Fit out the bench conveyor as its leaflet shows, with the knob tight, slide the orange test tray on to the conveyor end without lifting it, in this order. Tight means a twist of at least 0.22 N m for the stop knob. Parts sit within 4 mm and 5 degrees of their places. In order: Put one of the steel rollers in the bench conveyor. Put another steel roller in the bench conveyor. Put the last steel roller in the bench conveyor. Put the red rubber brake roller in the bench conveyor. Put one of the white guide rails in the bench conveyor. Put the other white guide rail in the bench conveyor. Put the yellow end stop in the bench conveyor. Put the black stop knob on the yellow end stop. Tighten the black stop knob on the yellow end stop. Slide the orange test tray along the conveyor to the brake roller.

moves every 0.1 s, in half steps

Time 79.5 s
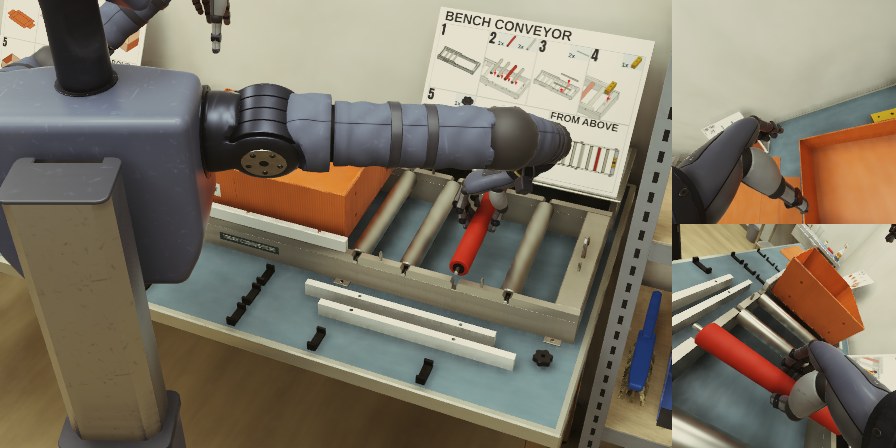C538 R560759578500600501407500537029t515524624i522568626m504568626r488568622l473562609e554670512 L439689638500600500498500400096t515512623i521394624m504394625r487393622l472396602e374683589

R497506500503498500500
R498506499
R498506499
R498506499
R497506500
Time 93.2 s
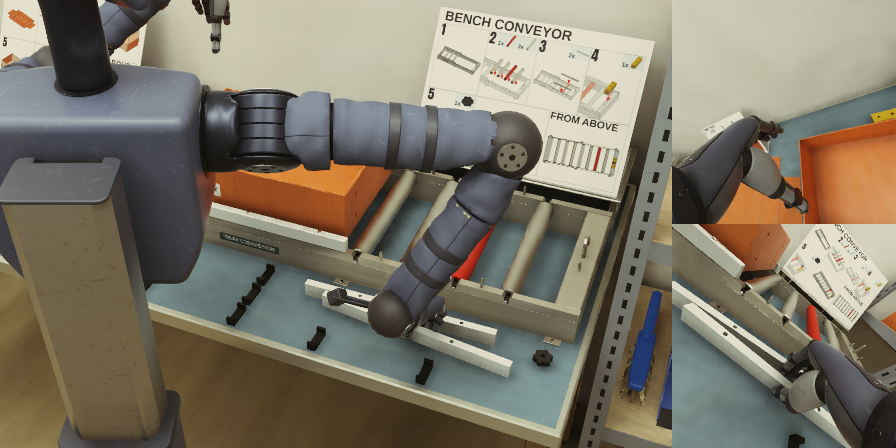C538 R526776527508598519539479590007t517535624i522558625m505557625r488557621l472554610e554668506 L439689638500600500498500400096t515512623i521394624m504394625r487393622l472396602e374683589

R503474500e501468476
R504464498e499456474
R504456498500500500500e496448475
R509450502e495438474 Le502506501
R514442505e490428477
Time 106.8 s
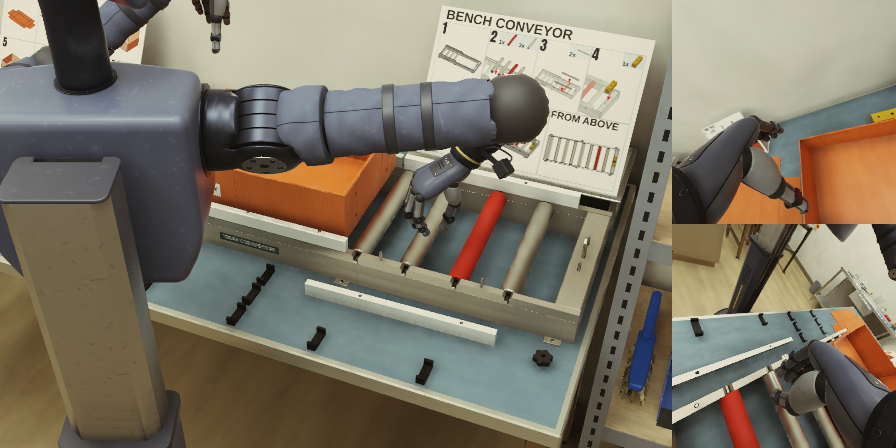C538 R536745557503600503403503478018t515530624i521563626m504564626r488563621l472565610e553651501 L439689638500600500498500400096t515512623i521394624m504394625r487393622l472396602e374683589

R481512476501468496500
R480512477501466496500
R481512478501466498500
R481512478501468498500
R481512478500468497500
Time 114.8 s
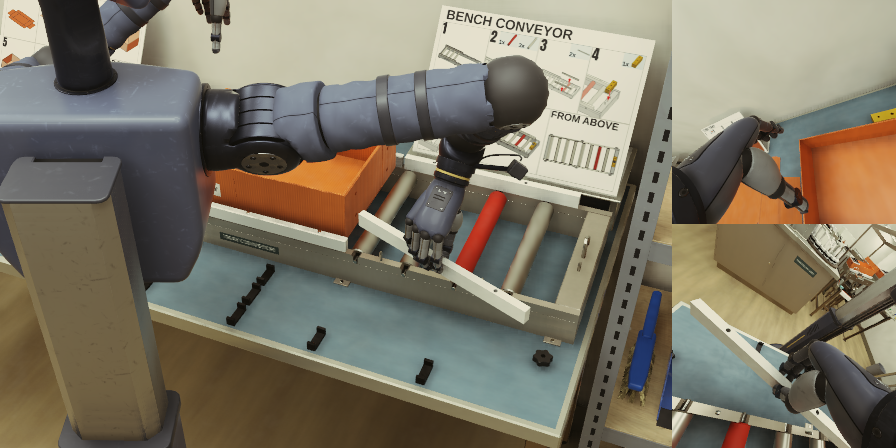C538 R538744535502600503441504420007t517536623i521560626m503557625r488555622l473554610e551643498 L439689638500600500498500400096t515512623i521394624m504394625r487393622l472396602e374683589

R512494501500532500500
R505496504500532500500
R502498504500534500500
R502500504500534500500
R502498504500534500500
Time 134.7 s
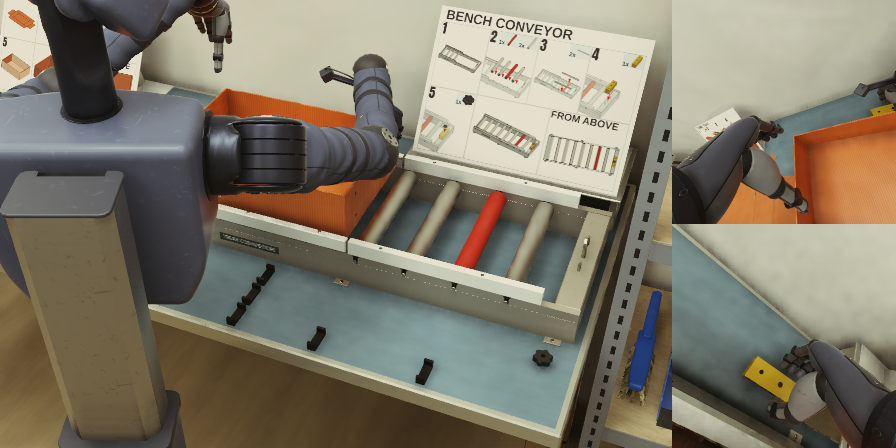C538 R512771660490597476537526589052t515513624i521580626m504580625r487580622l473583609e509713570 L439699638500600500498500400096t515512623i521394624m504394625r487393622l472396602e374693589

R500510500
R500510500
R501510498
R500510500500498500500
R500510500
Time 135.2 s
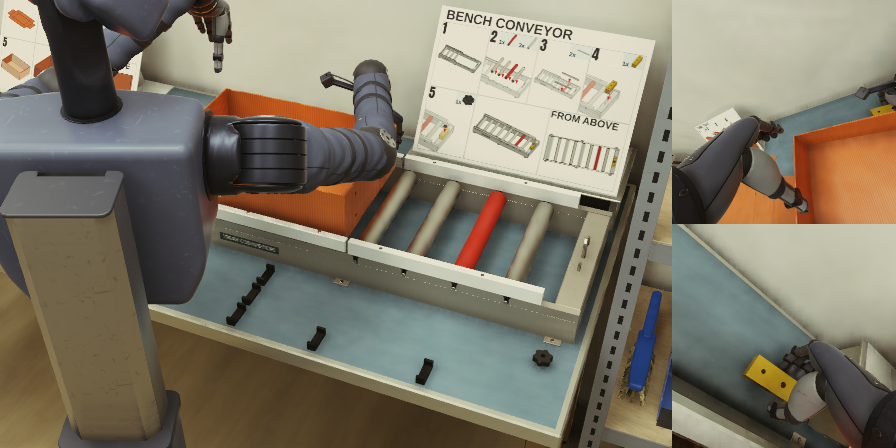C538 R513774660490597476536526589052t515513624i521580626m504580625r487580622l473583609e508714570 L439699638500600500498500400096t515512623i521394624m504394625r487393622l472396602e374693589

R500510500
R500512500
R500510500
R500506500
hold
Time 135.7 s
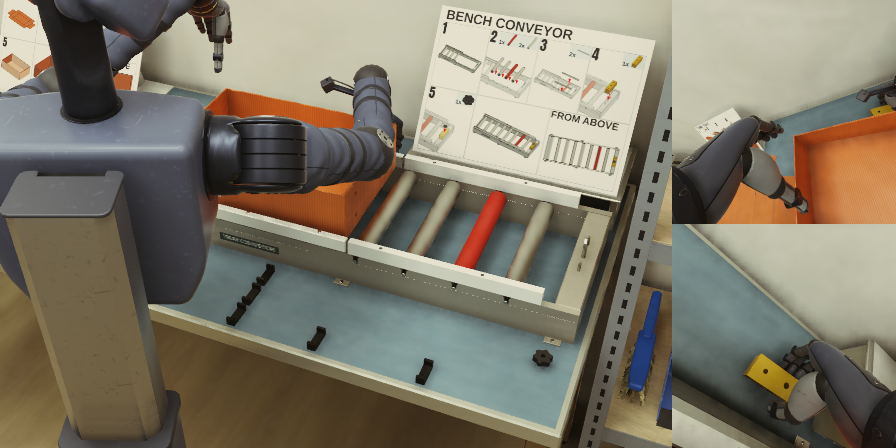C538 R513776660490597476536526590052t515513624i521580626m504580625r487580622l473583609e507714570 L439699638500600500498500400096t515512623i521394624m504394625r487393622l472396602e374693589

hold
Rt500501500i500499500m500499500r501499500l500498500
Rt500506500i500495500m500495500r501495500l500494500
hold
Ri500494500m500495500r500495500l500494500
Rt500504500i500494500m500495500r500494500l500494500
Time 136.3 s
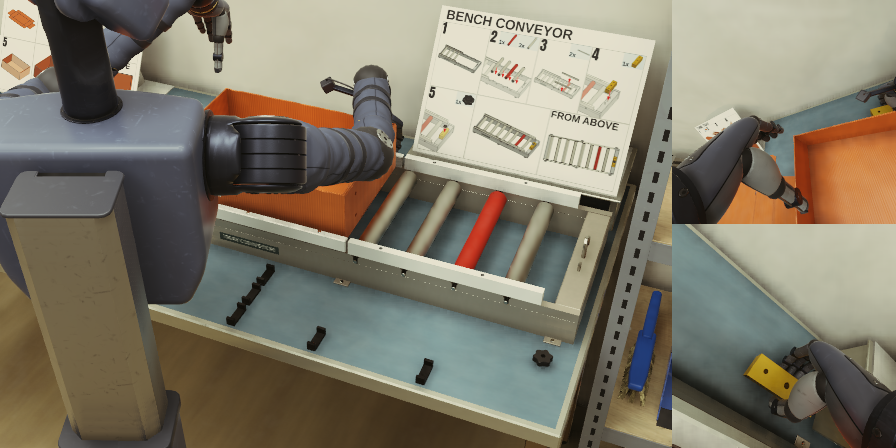C538 R513776660490597476536526590040t515519624i521574626m504575625r488575622l473576609e507714570 L439699638500600500498500400096t515512623i521394624m504394625r487393622l472396602e374693589

Ri500494500m500495500r500494500l500494500
Rt500504500m500495500r500494500l500495500
Rt500499500i500499499m500495500r500494500l500495500
Rt500501500i500497499m500499500r500494500l500495500
Rt501520495i499488497m500496498r500497499
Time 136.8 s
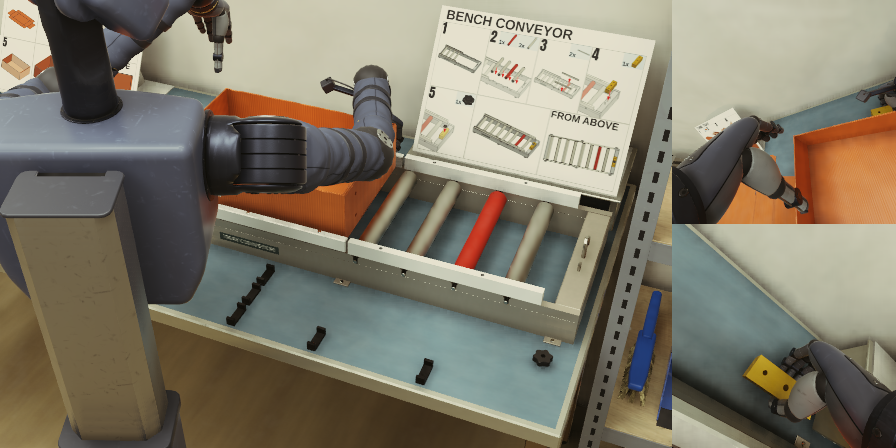C538 R513777660490597476536526590036t515519625i521570625m504569626r488566622l473567609e507714570 L439699638500600500498500400096t515512623i521394624m504394625r487393622l472396602e374693589

Rt503538487i499480494m501492496r500495498
Rt505546480i499476492m501488495r500494498
Rt504544481
Ri499474491m500488496l500498500
Rr501493498
Rl500499500
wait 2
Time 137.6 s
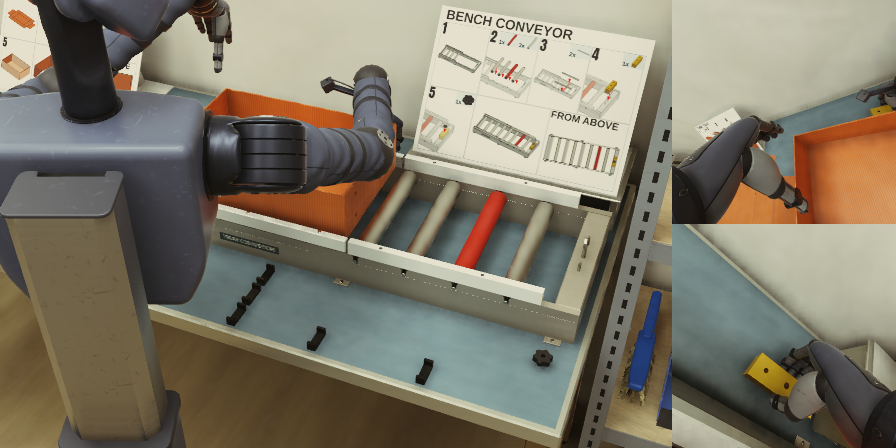C538 R513776660490597476536526590031t516523624i522569625m504569625r488567622l473565609e507714570 L439699638500600500498500400096t515512623i521394624m504394625r487393622l472396602e374693589

R500496500
R498490499
R499478502
R499468502503500500500
R498456499
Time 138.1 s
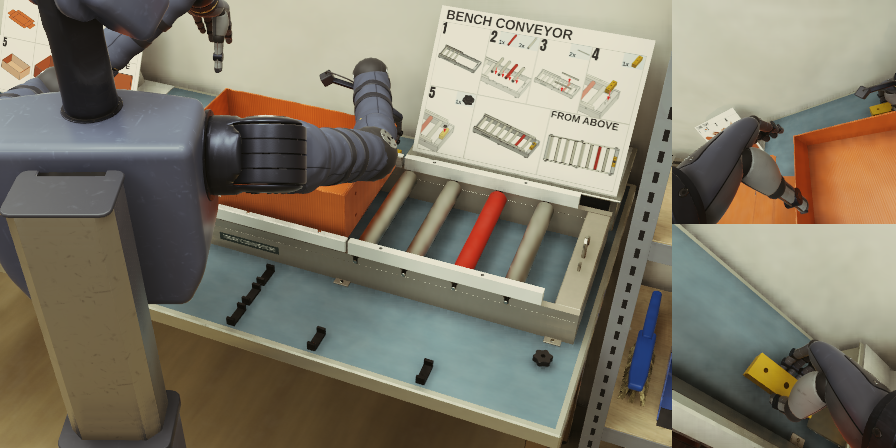C538 R512771660491597477536525590031t516523624i522569625m504569625r488567622l473565609e509714569 L439699638500600500498500400096t515512623i521394624m504394625r487393622l472396602e374693589

R500450497
R501440498
R500434497501498498500
R498424496
R498418493503500500500
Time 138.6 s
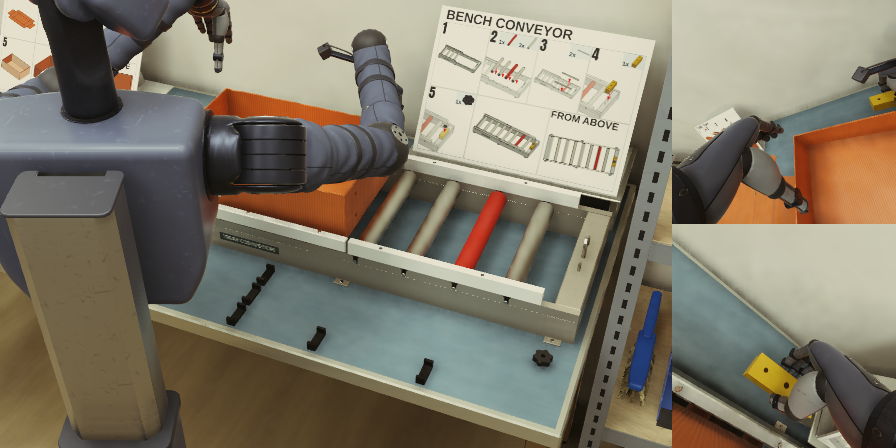C538 R512753660492597478535523590031t516524624i522569625m504569625r488567622l473565609e513711568 L439699638500600500498500400096t515512623i521394624m504394625r487393622l472396602e374693589

R499412492e524474498
R500412490
R501414488501500498500
R501416486
R510424473503502500500
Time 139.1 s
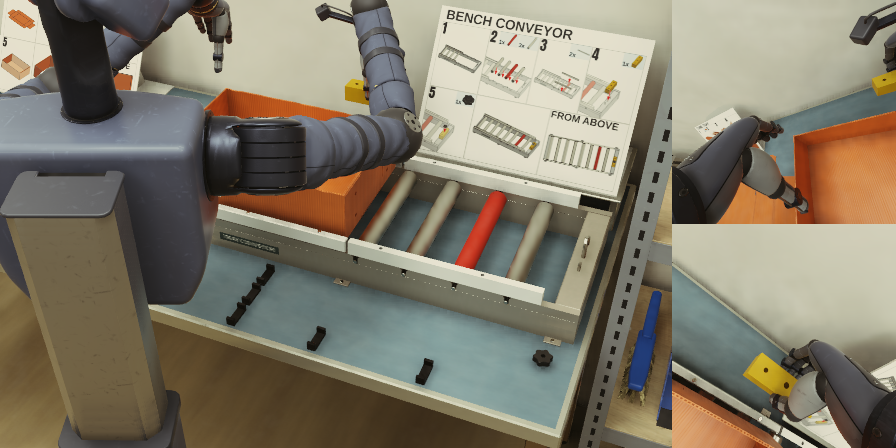C538 R513730656492598480536521591030t516524624i522569625m504569625r488567622l473565609e519704568 L439699638500600500498500400096t515512623i521394624m504394625r487393622l472396602e374693589

R520438457503506500500
R533464440501508498500
R542484431501510498500t502542482i498473490r501492497
R545492427502512501500
R544492425502512501500
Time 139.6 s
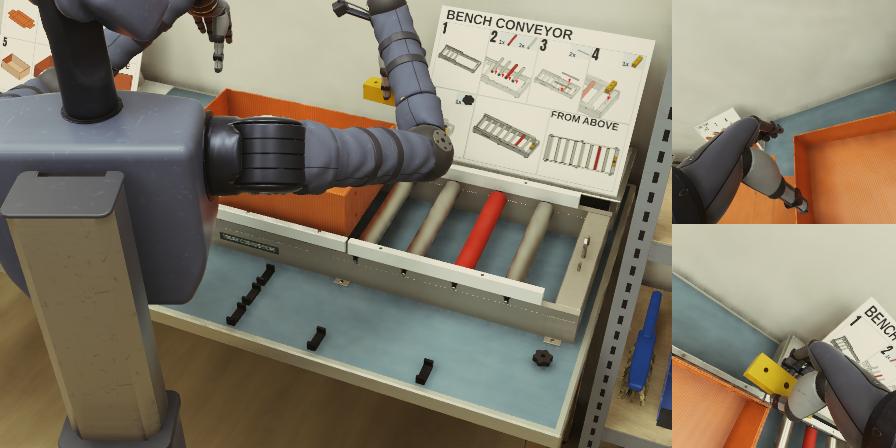C538 R523723639491598484545518588030t516523624i521569625m504569625r488567622l473565609e531705556 L439699638500600500498500400096t515512623i521394624m504394625r487393622l472396602e374693589

R544494425500512500500e550496430
R545496427501514498500
R551500429501518498500r500494498
R555504431500522500500
R558506436500528500500
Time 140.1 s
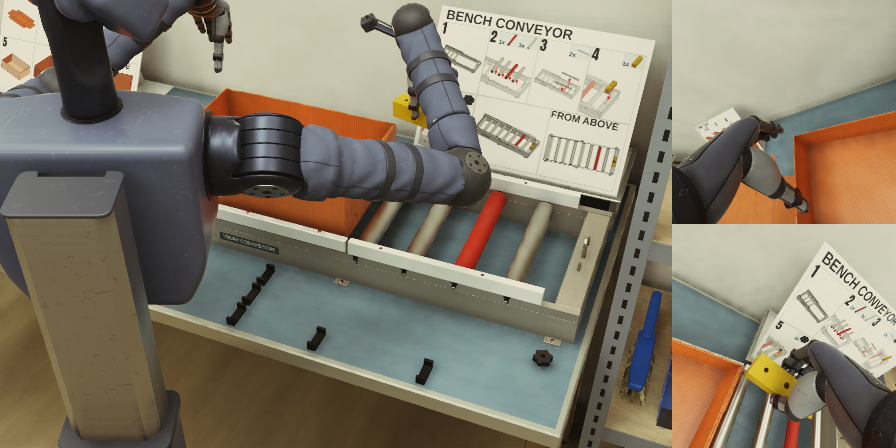C538 R537723620490599487559516579030t516524624i520569625m504569625r487567622l473565609e543703536 L439699638500600500498500400096t515512623i521394624m504394625r487393622l472396602e374693589

R560508440500530497500
R561512439500532497500
R561512439501532498500
R561512439501532498500
R560512440500532497500
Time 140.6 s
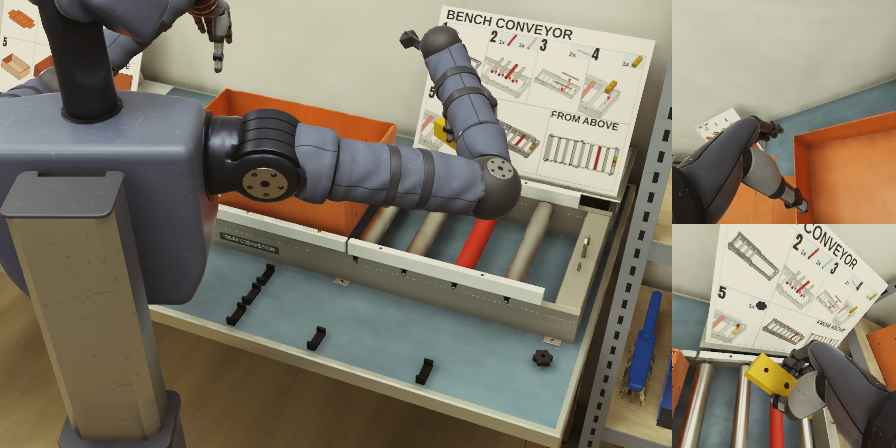C538 R554727603488599492581514557030t516524624i520569625m504569625r487567622l473565609e551694516 L439699638500600500498500400096t515512623i521394624m504394625r487393622l472396602e374693589

R561510443500532497500e503498450
R561512443500532497500
R561514439500532497500
R561514436500532497500
R561514436500534497500
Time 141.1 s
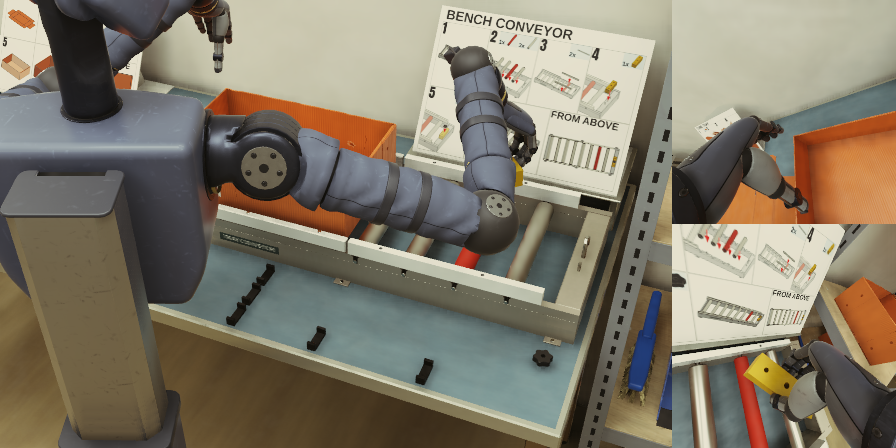C538 R571730587489599497594512531030t516524624i520569625m504569625r487567622l473565609e549701504 L439699638500600500498500400096t515512623i521394624m504394625r487393622l472396602e374693589

R561514439500534497500
R561516443500532497500t501542482
R560516447500532497500
R559514452498534499500
R558512456498534499500e500500493
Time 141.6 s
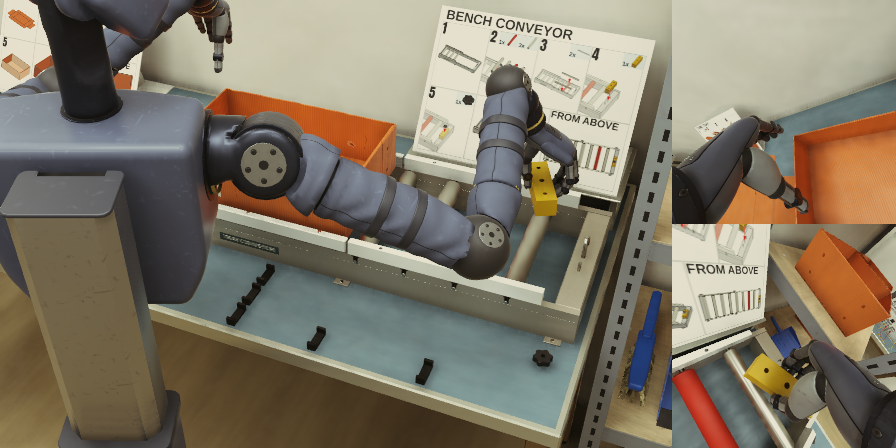C538 R587734573490599501599510500030t515524624i520569625m504569625r487567622l473565609e546707499 L439699638500600500498500400096t515512623i521394624m504394625r487393622l472396602e374693589

R558512459500534497500
R558512459500534497500
R553512463498530499500
R547512468498526499500
R538516473500520497500
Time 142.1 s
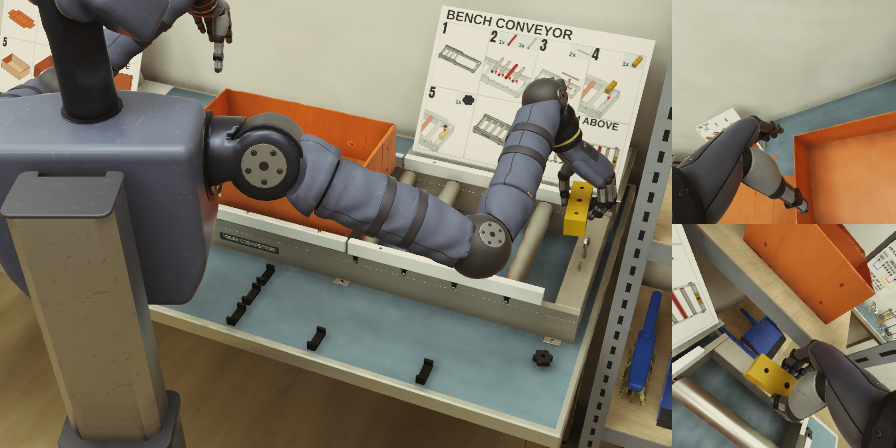C538 R602738563491600503596509472030t515524624i520569625m504569625r487567622l473565609e546707499 L439699638500600500498500400096t515512623i521394624m504394625r487393622l472396602e374693589

R530524480500516497500
R520528487
R509526494500502500500
R502518497
R501510498
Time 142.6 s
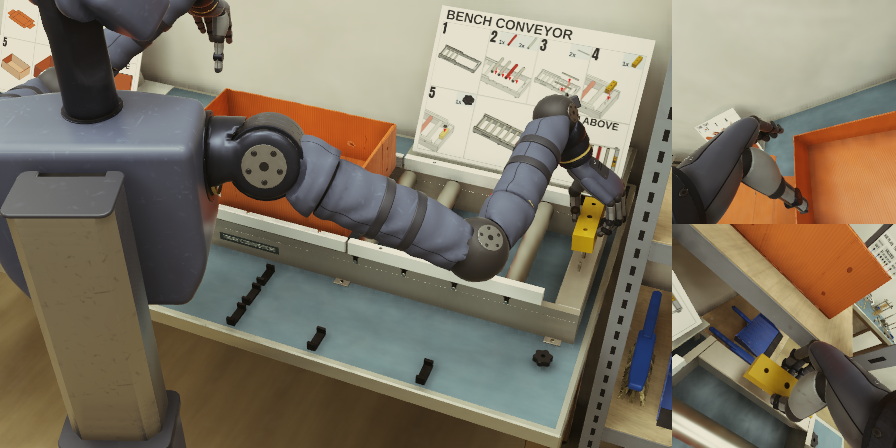C538 R606744561492600503594509467030t515524624i520569625m504569625r487567622l473565609e545709499 L439699638500600500498500400096t515512623i521394624m504394625r487393622l472396602e374693589

hold
R500500500
hold
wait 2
Ri500473490l499499500
hold
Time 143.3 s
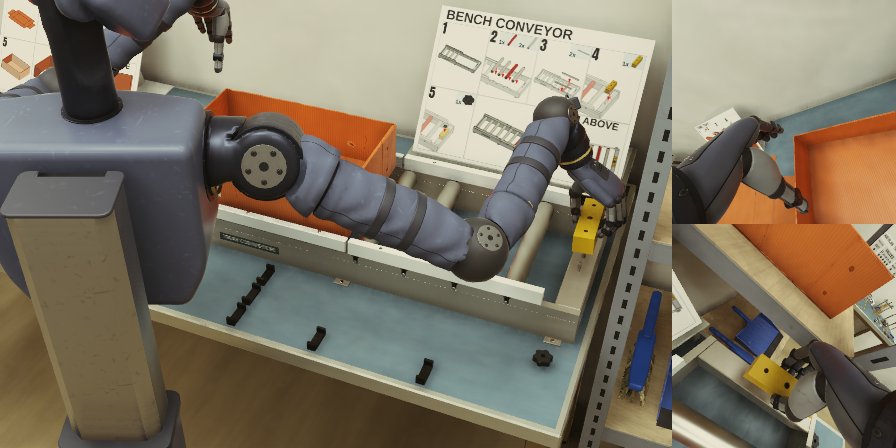C538 R606745561492600503594509467030t514523624i522569625m504569625r487567622l472565609e545709499 L439699638500600500498500400096t515512623i521394624m504394625r487393622l472396602e374693589

Rl499498500
hold
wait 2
R500500500502502501500
R500502500502502504500
R500504500501502506500
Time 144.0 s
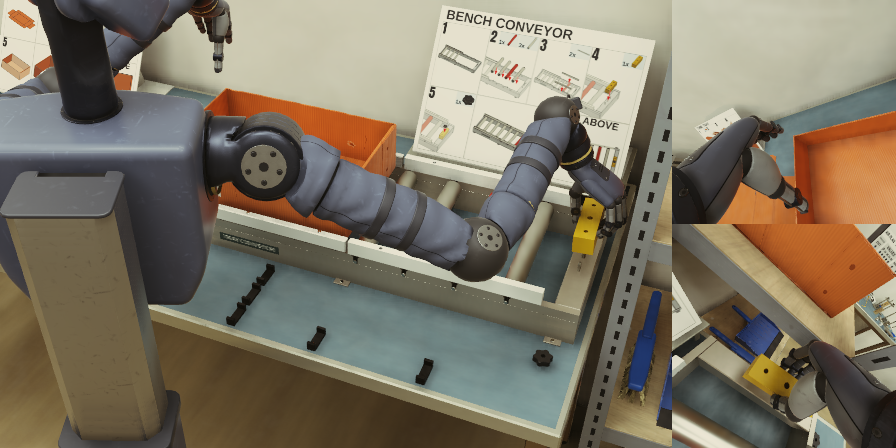C538 R606745561490599504594510466030t514523624i522569625m504569625r488567622l472565609e545709499 L439699638500600500498500400096t515512623i521394624m504394625r487393622l472396602e374693589

R503504500501502506500e503492502
R503504500502502504500
R500504500502500504500
R500506500502500504500t503542482m500489497l501499500
R500506500
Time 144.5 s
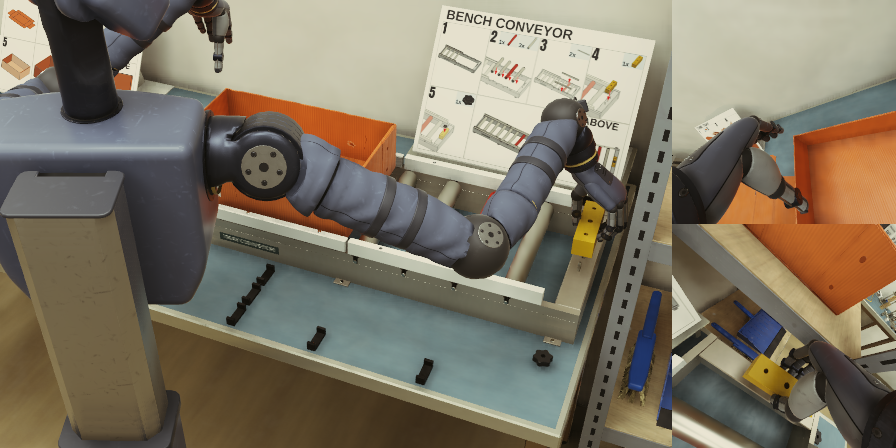C538 R607747561486599506593515465030t515523624i522569625m504569625r488567622l472565609e546708500 L439699638500600500498500400096t515512623i521394624m504394625r487393622l472396602e374693589

R500506500
R500506500m501489496l500497499
R500506500
R498508499
R498508499
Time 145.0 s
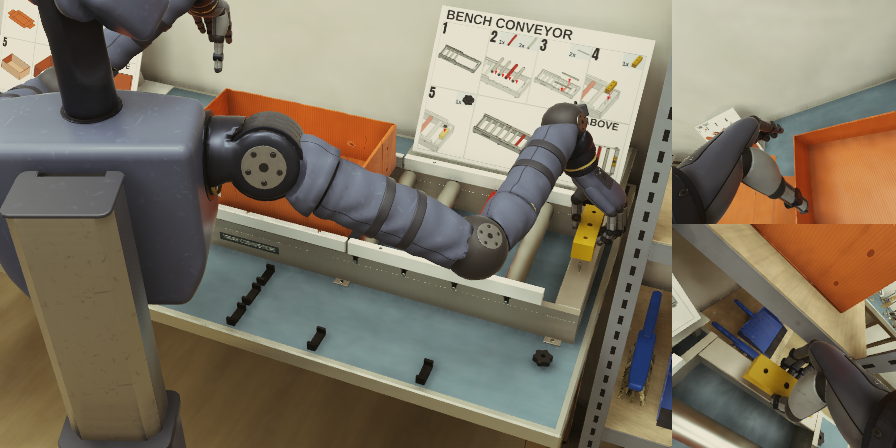C538 R607749561486599506593515465030t515523624i522569625m504569625r488567622l473565609e545709500 L439699638500600500498500400096t515512623i521394624m504394625r487393622l472396602e374693589

R498508499
R499506502
R499506502
R498508499
R498508499
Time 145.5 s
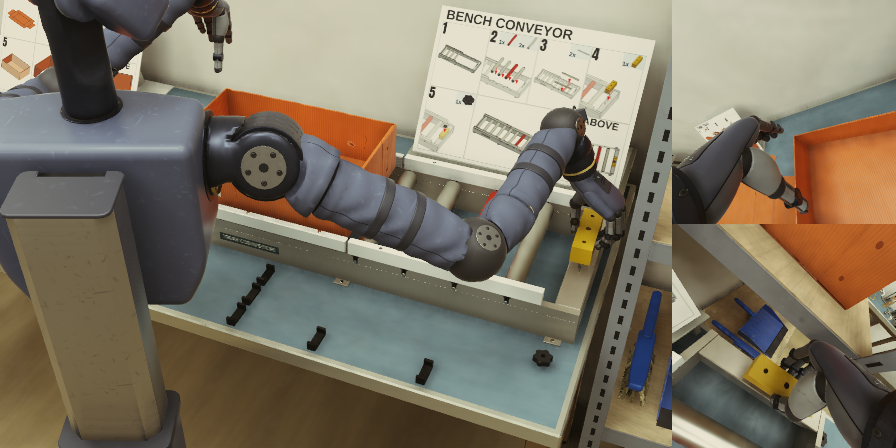C538 R607751561486599506593515465030t515523624i522569625m504569625r488567622l473565609e545710500 L439699638500600500498500400096t515512623i521394624m504394625r487393622l472396602e374693589

R500508500
R500506500
R500506500
R500506500
R500506500
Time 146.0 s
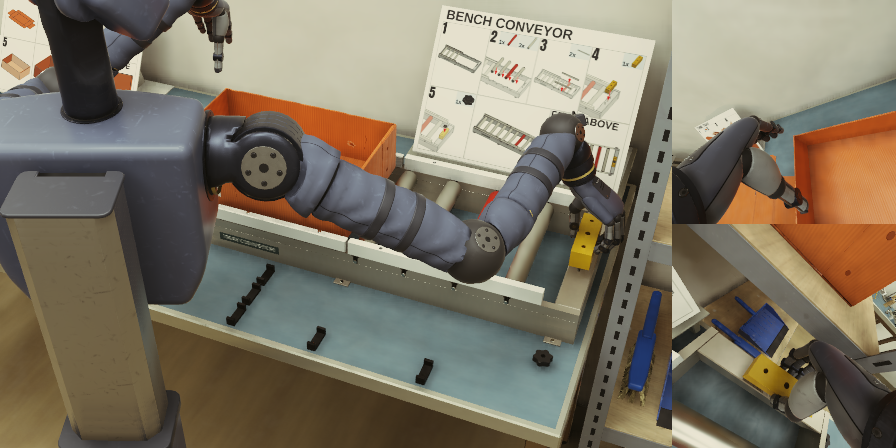C538 R607754561486599506593515465030t515523624i522569625m504569625r488567622l473565609e544711500 L439699638500600500498500400096t515512623i521394624m504394625r487393622l472396602e374693589

R500508500
R500508500
R500508500
R500508500
R500508500
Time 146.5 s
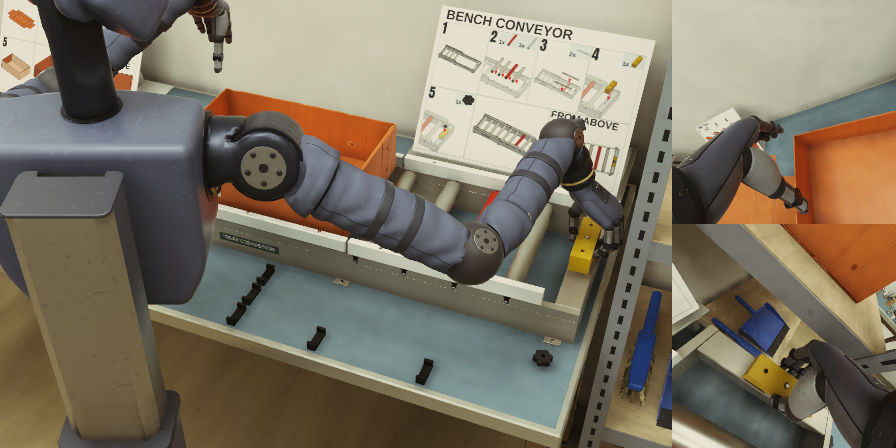C538 R607756561486599506593515465030t515523624i522568625m504568625r488567622l473565609e544712500 L439699638500600500498500400096t515512623i521394624m504394625r487393622l472396602e374693589

R500508500
R500506500
R500506500
R500508500t504542482i498473489l501498500
R500508500
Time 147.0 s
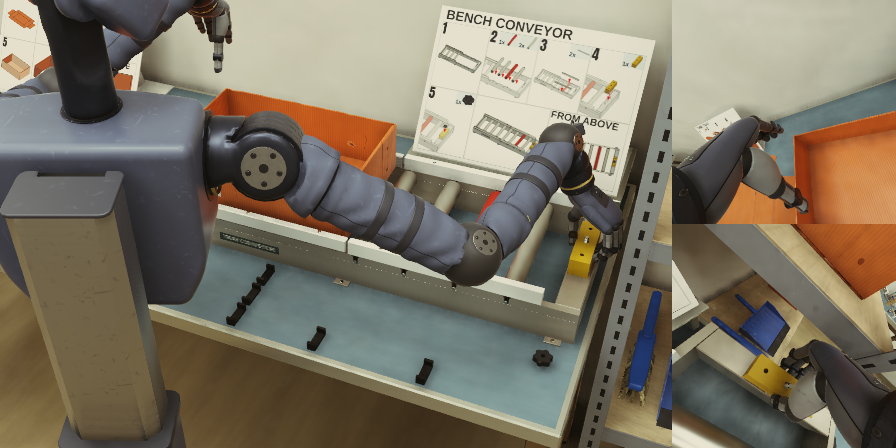C538 R607759561486599506593515465030t515523624i523568625m504568625r488567622l473565609e543712501 L439699638500600500498500400096t515512623i521394624m504394625r487393622l472396602e374693589

R499506502
R499506502
hold
R500500500
hold
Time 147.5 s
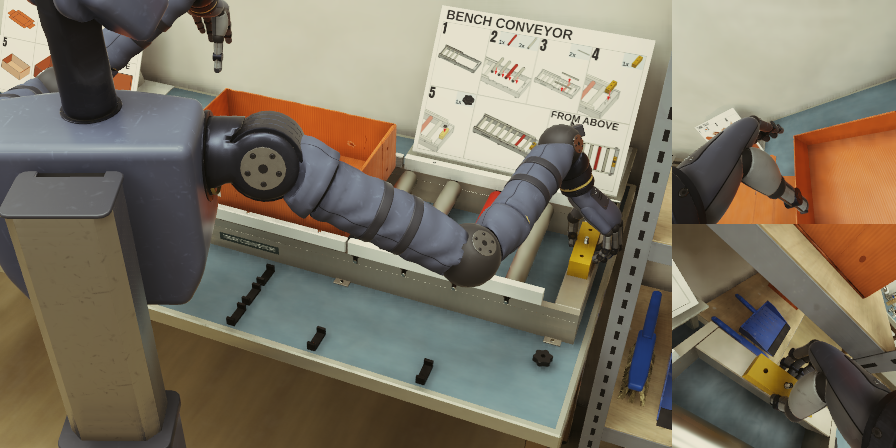C538 R607759561486599506593515465030t515523624i523568625m504568625r488567621l473565609e543713501 L439699638500600500498500400096t515512623i521394624m504394625r487393622l472396602e374693589

hold
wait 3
Rt502525493i497484495m500494498r501496499l500499500
R499500502t500502500i500498500m500499500r500499500l500499500
Rt500499500i501501500m500501500r500501500l500501500
Rt500498500i502503500m500503500r500503500l500503500
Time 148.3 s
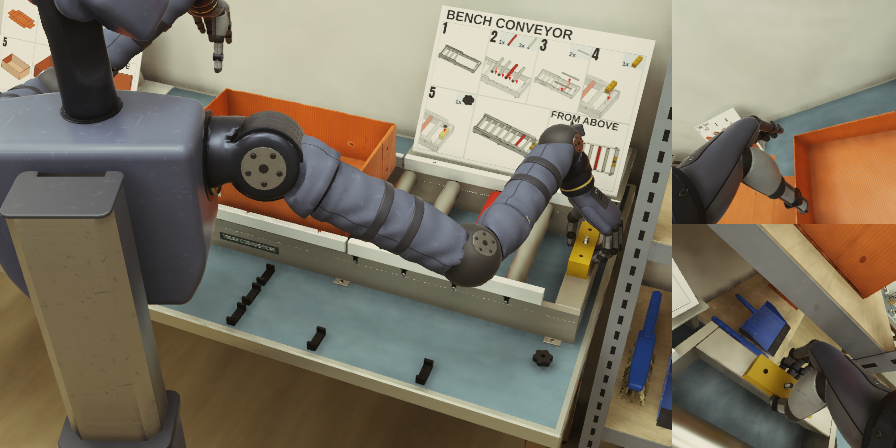C538 R607759561486599506593515465034t515520624i523570626m504570626r488568622l473565609e543713501 L439699638500600500498500400096t515512623i521394624m504394625r487393622l472396602e374693589

Rt500498500i501504500m500504500r500504500l500504500
Rt500494500i500507500m500507500r500507500l500511500
Rt500494500i498507500m500507500r500508500l500513500
Rt500496500i498504500
Rt500499500i498501500m500502500l499505500
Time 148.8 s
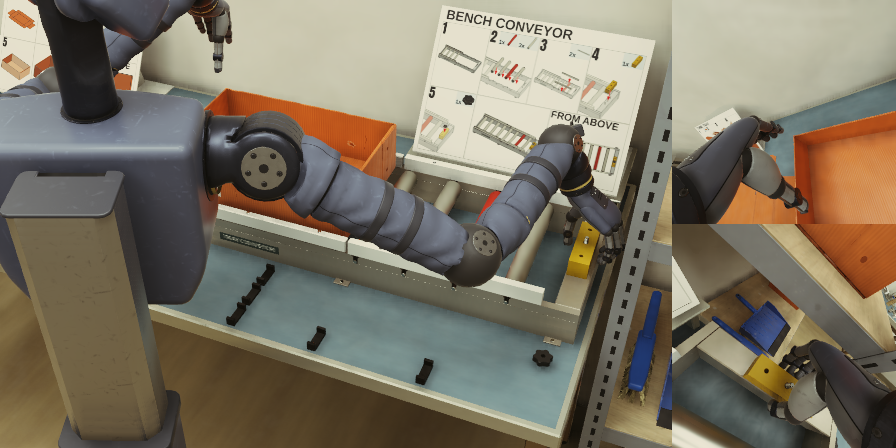C538 R607759561486599506593515465049t515514624i522578626m504578626r488578622l473580609e543713501 L439699638500600500498500400096t515512623i521394624m504394625r487393622l472396602e374693589

Rt500501500
R500500500
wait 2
R498490499
R497478500
R497464500
R495454496
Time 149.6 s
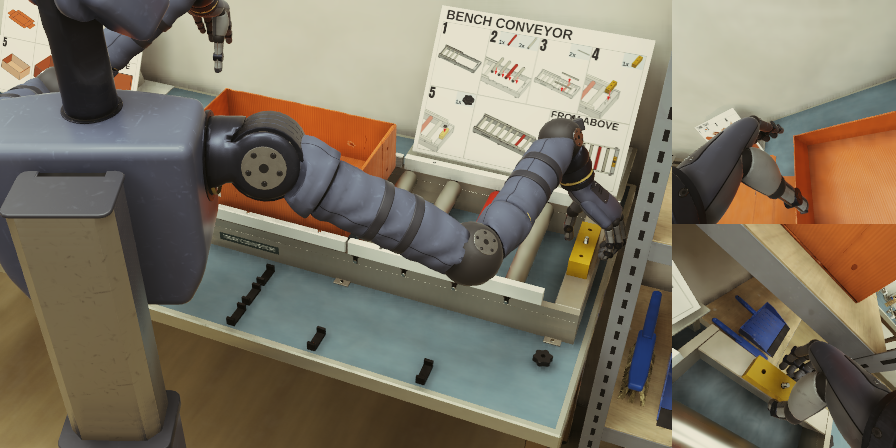C538 R607755561486599506593515465047t515515624i521578626m504578626r488578622l472580609e544712500 L439699638500600500498500400096t515512623i521394624m504394625r487393622l472396602e374693589

R483450482498504499500
R470452463497510498500
R458468443496514495500
R450486430496516492500
R448496423496516492500
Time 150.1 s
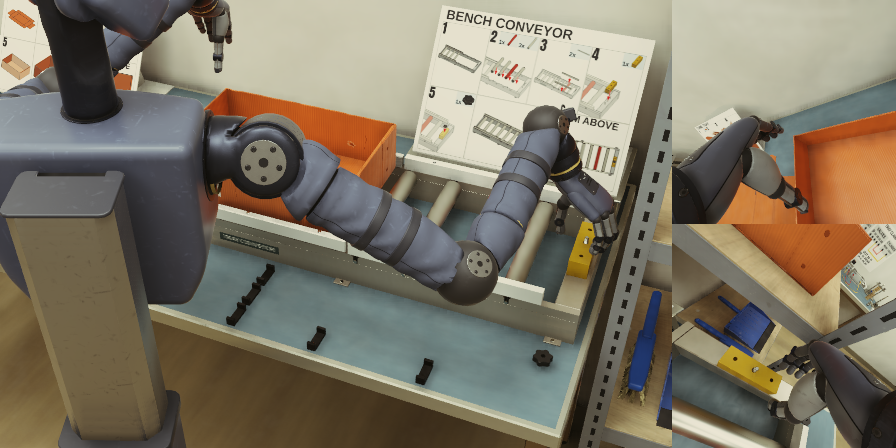C538 R598745550491599505589510456047t515515624i521578626m504578626r488578622l472580609e540715491 L439699638500600500498500400096t515512623i521394624m504394625r487393622l472396602e374693589

R451500423495516494500e463526440
R456508419495514496500
R461516416495510496500
R462520414495508496500e448520433
R464520415496508495500
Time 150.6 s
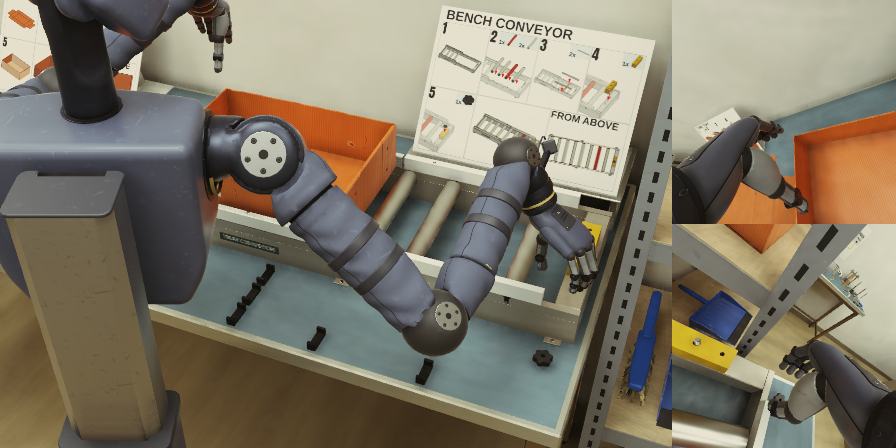C538 R587747527497600502584504446047t515515624i521578626m504578626r488578622l472580609e527722473 L439699638500600500498500400096t515512623i521394624m504394625r487393622l472396602e374693589

R466526419496508495500
R470536430497508498500
R481554456e455510466
R493568482498502499500
R498566496
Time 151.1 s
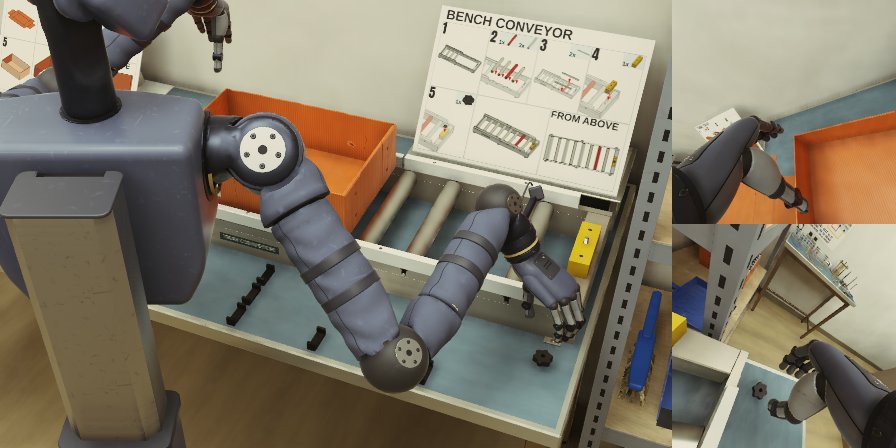C538 R581759512500600500581500442047t515515624i521578626m504578626r488578622l472581609e514726462 L439699638500600500498500400096t515512623i521394624m504394625r487393622l472396602e374693589

R500554500
R500538500
R498522499
R498510499
hold
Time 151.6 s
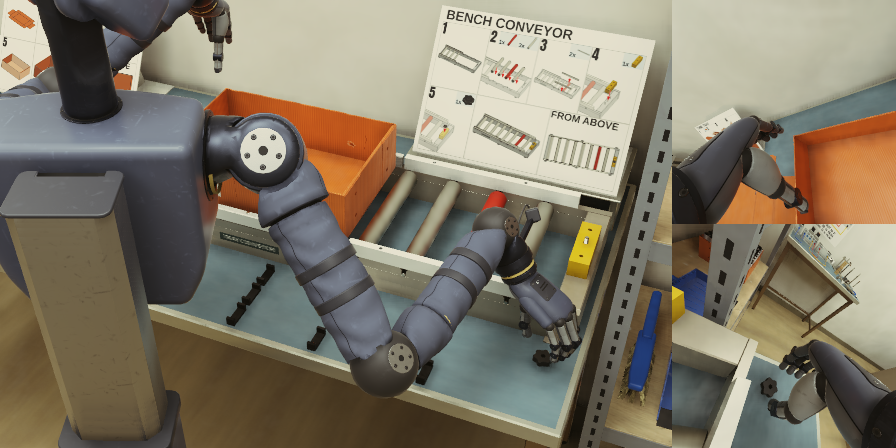C538 R581769512500600500581500442047t515515624i521578626m504578626r488578622l472581609e511729462 L439699638500600500498500400096t515512623i521394624m504394625r487393622l472396602e374693589

hold
hold
Ri500501500m500499499
Rt500494501i499508501m500489495r500494498l500498500
Rt500484501i496518501m501474480r500477488l503483497
Rt500477499i495522499m502469461r501466468l506463482
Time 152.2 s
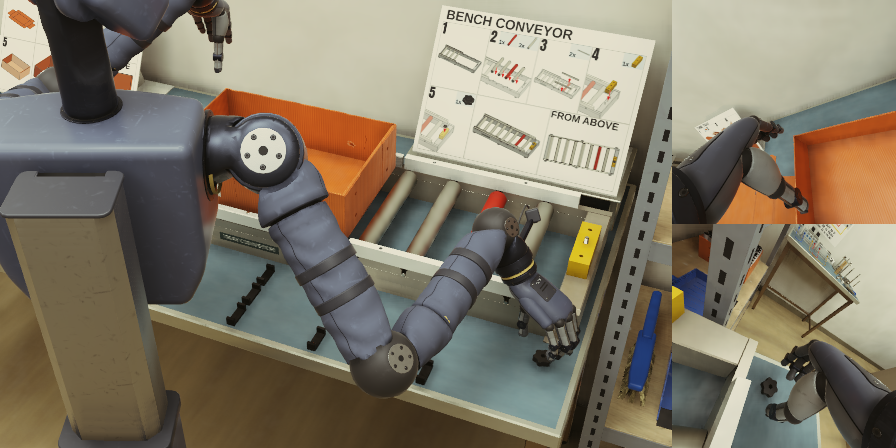C538 R581769512500600500581500442055t515505625i519592627m505558612r488561614l474569608e511729462 L439699638500600500498500400096t515512623i521394624m504394625r487393622l472396602e374693589

Rt500479498i495519497m501480462r502472454l506462460
Rm501492475r502486462l505479457
Rm500499488r501497481l501495473
R500500500m500499494l500501489
Rm500500496r500500498
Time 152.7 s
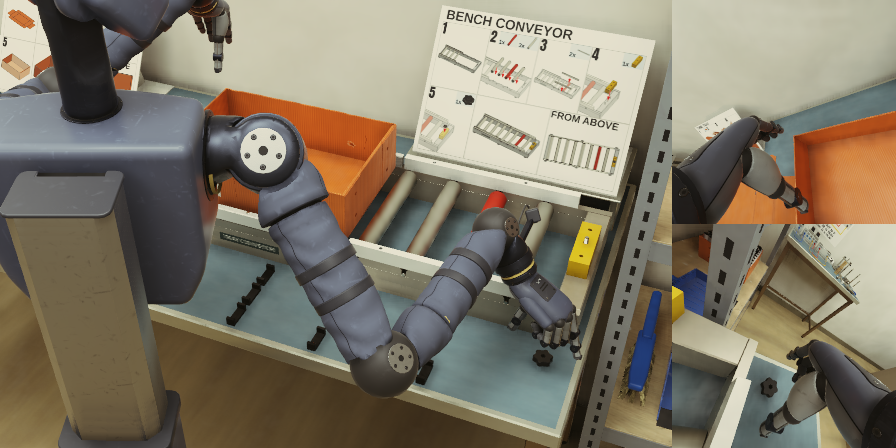C538 R581769512500600500581500442071t515488623i515604624m506544575r490540570l479539561e511729462 L439699638500600500498500400096t515512623i521394624m504394625r487393622l472396602e374693589

Rr500500498l500501497
Rr500500498
Rr500500498
Rr500500498
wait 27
R500502500t500510501i500494501
R500506500t500516501i500488501e502496497
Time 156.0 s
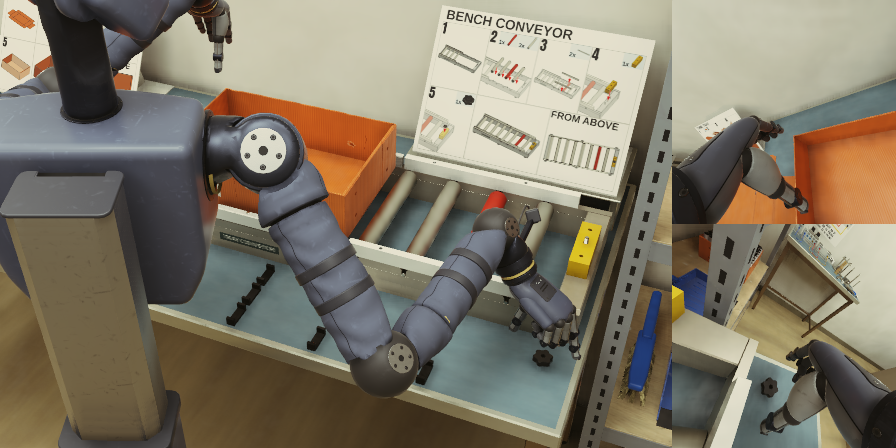C538 R581769512500600500581500442063t515494624i515599626m506544575r490540566l479539560e511729462 L439699638500600500498500400096t515512623i521394624m504394625r487393622l472396602e374693589

R498512499500498500500t500515501i500488501
R498518499t500513500i500492499
R498522499500498500500t500514500i500491499
R500522500500496500500t500512500i500490500
R500522500t500505500i500488500
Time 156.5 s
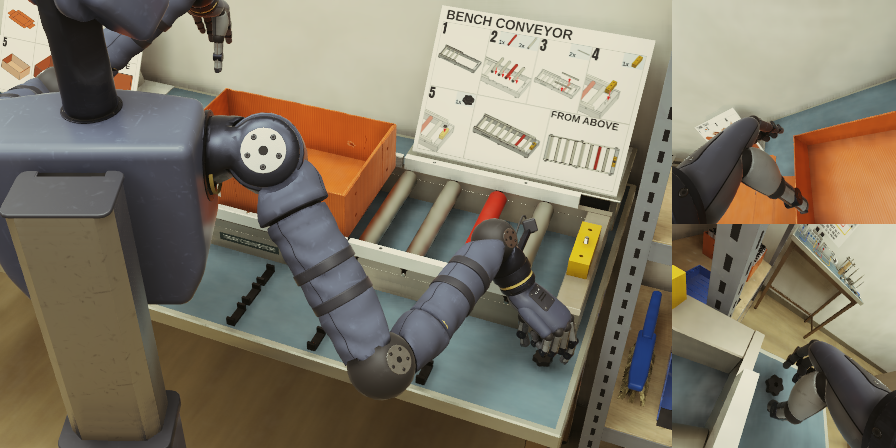C538 R580775512500600500583500444033t515515624i515582626m506544575r490540566l479539560e510729462 L439699638500600500498500400096t515512623i521394624m504394625r487393622l472396602e374693589

R500520500500498500500t500503500i500495500
R500516500500498500500t500498500i500499500
R498512499500498500500t501510499i501490499m500500499r500500499l500500499
R500508500t500502500i500498500m501500500l500499500
R500504500t501511498i501488498m500500499l500500499
